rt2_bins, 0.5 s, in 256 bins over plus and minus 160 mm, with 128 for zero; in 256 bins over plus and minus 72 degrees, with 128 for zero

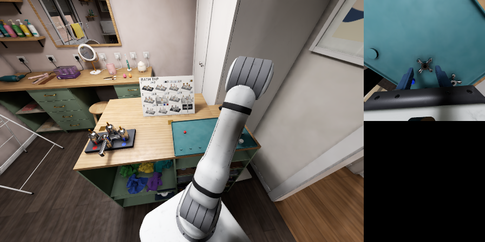R 316 -442 55, 0 2 -100, 38 -93 -2, 52. Base. Head -31 43. Camera -5 107 657, 63 -38 -68, -51 -86 0

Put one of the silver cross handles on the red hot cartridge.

0 127 127 123 128 128 128 134 128 128 128 128 128
